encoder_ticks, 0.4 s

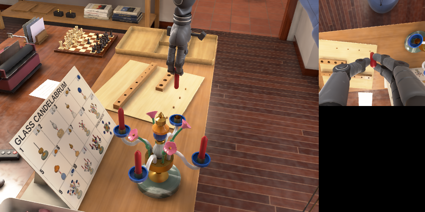R joints 26 123 -24 125 -76 26 72, 406 -666 263, 1 -1 -100, 75 67 0, 5, tips 0 -15 177, 15 11 178, -15 14 179. Torso joints 581. Base. Camera 961 223 861, -38 -71 -59, -89 46 3
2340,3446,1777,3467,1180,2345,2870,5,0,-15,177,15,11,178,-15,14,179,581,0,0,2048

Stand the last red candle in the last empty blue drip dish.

2194,3430,1997,3508,1185,2381,3191,0,0,-10,175,15,9,177,-15,10,177,581,0,0,2048
